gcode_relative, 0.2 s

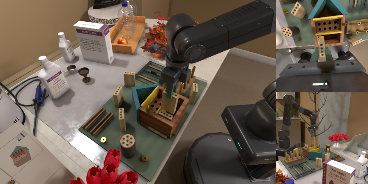R 474 -46 234, 0 0 -100, -64 -77 -1, 20. Camera 610 354 671, -3 -69 -73, -100 7 -2

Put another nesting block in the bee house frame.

G91 G1 X-3.2 Y-5.3 Z-6.1 A0.1 B0.0 C0.7 S0.4
